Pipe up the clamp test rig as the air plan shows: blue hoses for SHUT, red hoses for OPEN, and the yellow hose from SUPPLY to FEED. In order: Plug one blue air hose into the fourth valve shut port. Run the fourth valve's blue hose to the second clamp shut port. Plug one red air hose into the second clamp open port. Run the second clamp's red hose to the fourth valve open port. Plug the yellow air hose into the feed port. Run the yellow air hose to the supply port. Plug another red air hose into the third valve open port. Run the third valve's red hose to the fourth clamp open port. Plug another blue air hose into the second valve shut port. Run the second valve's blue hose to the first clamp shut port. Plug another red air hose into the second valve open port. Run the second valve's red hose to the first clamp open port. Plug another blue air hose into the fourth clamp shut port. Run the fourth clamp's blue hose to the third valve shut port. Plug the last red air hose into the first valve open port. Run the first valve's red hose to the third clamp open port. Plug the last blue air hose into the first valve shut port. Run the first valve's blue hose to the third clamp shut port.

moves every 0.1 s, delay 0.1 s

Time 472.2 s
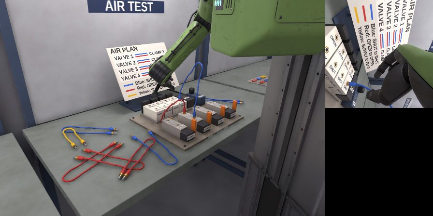C523 R510576496558557558439483578011t520525625i521568625m506533592r488550613e545504479

Rr502489490
Rr501491490
R500500499r501494492
R498499498500499500500r500497493
R495498496499497500500r500498494
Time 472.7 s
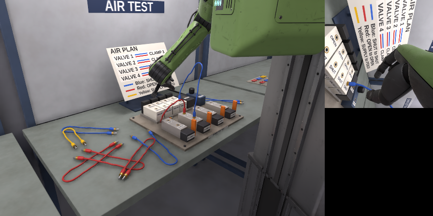C523 R510576496558557558439483578011t520525625i521568625m506533592r491534598e545504479

R493496494499495500500r500499496
R492495492499494501500
R490493490498493501500
R488492487497491501500
R485489484496490502500
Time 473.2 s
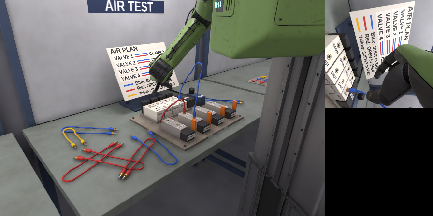C523 R506574493552559562432484572011t520524625i521568625m506533592r491532592e542501481

R482488480496489503500
R479488476495488505500
R477489473493488506500
R475491472491489507500
R475494472490490507500
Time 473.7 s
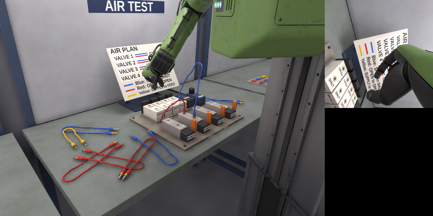C523 R495568481533568565419485557011t520524625i521568625m506533592r491532592e531491483

R477498473488491508500
R478501474487493508500
R480504477487494508500
R483506479486495507500
R486507481487497505500
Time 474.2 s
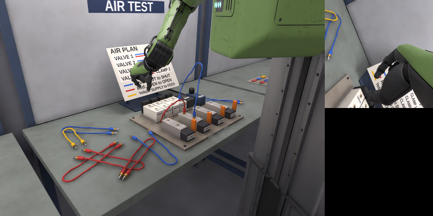C523 R482568467513584552414483548011t520524625i521568625m506533592r491532592e522486483

R488508482488498504500
R491509484489498504500
R491509486489498504500e493497500
R492509488490499503500
R493508489491499502500
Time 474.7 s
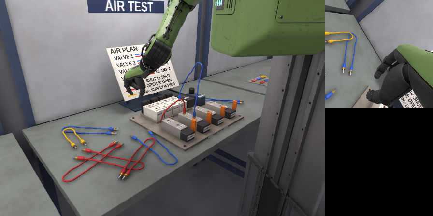C523 R476572457504595532413488547011t520524625i521568625m506533592r491532592e522485483

R494506491492499502500e494496500
R496504492493499502500e486490498
R497504494494499501500e479487497
R496504495496500500500e478487496
R497503495496500500500
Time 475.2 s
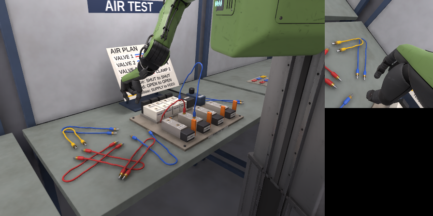C523 R473576452501598518412492547011t520524625i521568625m506533592r491532592e516482483

R498503495496500500500
hold
hold
R500499500500500500500
hold
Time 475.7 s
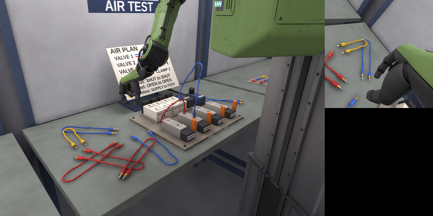C523 R472577450500599514412494547011t520524625i521568625m506533592r491532592e513480482

R500500500
hold
hold
hold
B500500492
